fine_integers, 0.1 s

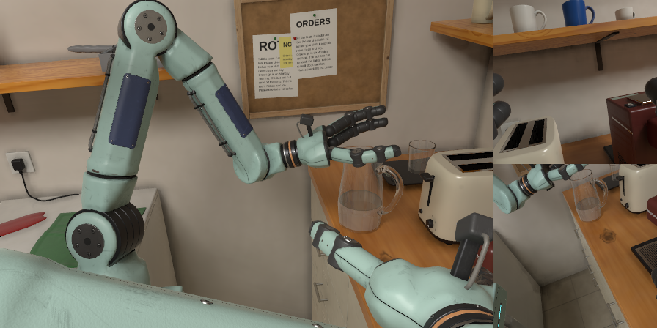R 514 -91 340, 13 92 -37, 91 -26 -33, 152, tips 0 -92 177, 15 90 178, -15 90 178. L 635 311 331, 95 -19 25, -17 -98 -9, 133, tips 0 79 176, 15 -77 178, -15 -77 178. Camera 356 -439 642, -1 90 -43, 100 -3 -8
51447,-9096,33968,-17738,-10455,-8705,15230,0,-9176,17672,1517,9013,17823,-1517,9013,17823,63488,31113,33062,18596,-2734,24149,13346,0,7905,17640,1517,-7690,17824,-1517,-7691,17824

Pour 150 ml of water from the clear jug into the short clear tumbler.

51442,-9098,33982,-17724,-10463,-8689,15230,0,-9174,17672,1517,9011,17824,-1517,9011,17824,65584,30389,30412,18714,-1330,25643,13360,0,7910,17637,1517,-7717,17819,-1517,-7717,17819
